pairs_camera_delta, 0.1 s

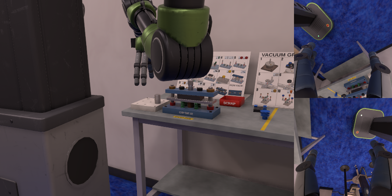R -2 -70 924, 5 97 22, -25 22 -94, 126, tips 0 -75 146, 12 74 147, -12 74 147. L -251 -68 968, 5 97 22, -27 -20 94, 126, tips 0 75 145, 12 -74 147, -12 -74 147. Base. Camera 387, -5 -97 -23

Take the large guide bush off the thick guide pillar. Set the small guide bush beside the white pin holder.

R: position x=+0 y=+0 z=+0 rotation rx=-0.1 ry=+0.0 rz=+0.0 index index_x=+0 index_y=+0 index_z=+0 middle middle_x=+0 middle_y=+0 middle_z=+0 | L: position x=+0 y=+0 z=+0 rotation rx=-0.1 ry=+0.0 rz=+0.0 | base forward=+45 left=+18 turn_left=-2.7
